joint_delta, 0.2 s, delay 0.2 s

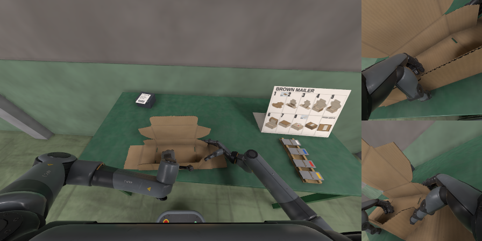R joints -13 39 -15 105 109 -36 -6, 445 -140 45, -5 94 -34, 100 5 0, 88, tips 17 -2 125, 29 103 124, 6 101 124, -19 112 118. L joints 40 44 -95 122 2 -88 114, 385 48 19, -1 -1 -100, -98 -20 1, 58, tips 17 -7 123, 27 -80 124, 6 -83 124, -15 -78 121. Torso joints 765. Base. Head 0 49. Camera 124 0 667, 66 0 -75, 0 -100 0

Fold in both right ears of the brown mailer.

R507499498494499499504501t500495499i500502499m500497499r500502499 L500498504484525520491501t500498500i501498501m500499501r500500500 T499 B500500500 E499500
